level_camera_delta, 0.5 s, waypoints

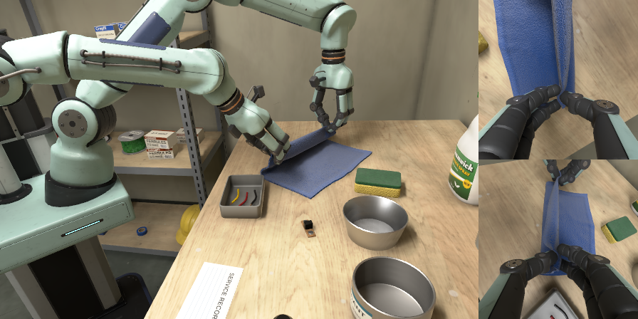R 56 366 704, 50 83 24, 63 -16 -76, 0, tips 0 -13 177, 15 7 179, -15 8 179. L 229 368 852, 0 100 -1, -66 1 75, 0, tips 0 15 176, 15 -5 177, -15 -5 178. Camera 1318, -5 47 88, 99 10 0

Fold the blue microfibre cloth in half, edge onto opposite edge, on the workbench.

R528529467502503499500t500521490i500482491m500483492 L529530465500500500500t500481491i500514493m500515492
